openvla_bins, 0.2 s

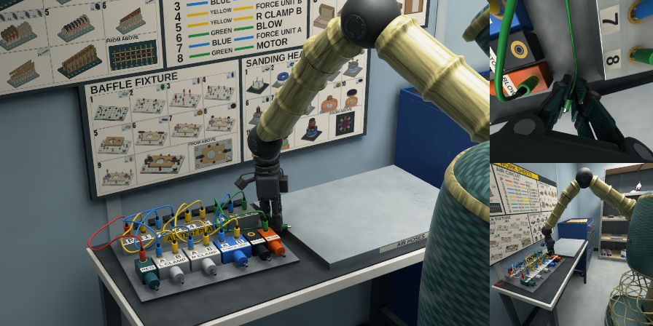R 71 156 1838, 9 91 39, 13 -40 91, 12. Base. Camera 931, -2 -91 -41

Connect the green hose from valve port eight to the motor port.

128 119 124 129 128 131 1 128 128 128
